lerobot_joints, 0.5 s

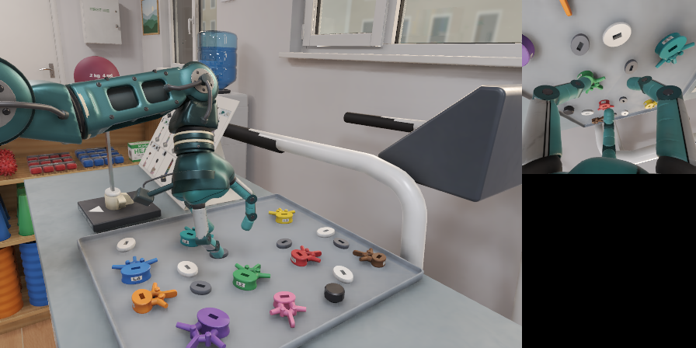R joints -11 24 74 -23 -110 -34, 541 40 945, 36 4 -93, 67 68 29, 63, tips 0 -40 153, 34 20 152, -34 20 152. Torso joints 844. Base. Camera 272 -439 1231, 55 77 -31, 82 -57 4
{"j1.pos": -10.5, "j2.pos": 23.7, "j3.pos": 74.1, "j4.pos": -23.3, "j5.pos": -110.3, "j6.pos": -34.4, "grip.pos": 42, "thumb_x.pos": 0.0, "thumb_y.pos": -39.7, "thumb_z.pos": 152.6, "index_x.pos": 34.3, "index_y.pos": 19.8, "index_z.pos": 152.3, "middle_x.pos": -34.2, "middle_y.pos": 19.7, "middle_z.pos": 152.4, "t1.pos": 843.8, "forward.pos": 0.0, "left.pos": 0.0, "turn_left.pos": 0.0}

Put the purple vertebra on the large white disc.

{"j1.pos": -6.1, "j2.pos": 20.2, "j3.pos": 78.2, "j4.pos": -33.5, "j5.pos": -106.9, "j6.pos": -61.4, "grip.pos": 43, "thumb_x.pos": 0.0, "thumb_y.pos": -39.6, "thumb_z.pos": 152.7, "index_x.pos": 34.7, "index_y.pos": 19.6, "index_z.pos": 152.6, "middle_x.pos": -34.3, "middle_y.pos": 20.4, "middle_z.pos": 152.7, "t1.pos": 843.8, "forward.pos": 0.0, "left.pos": 0.0, "turn_left.pos": 0.0}
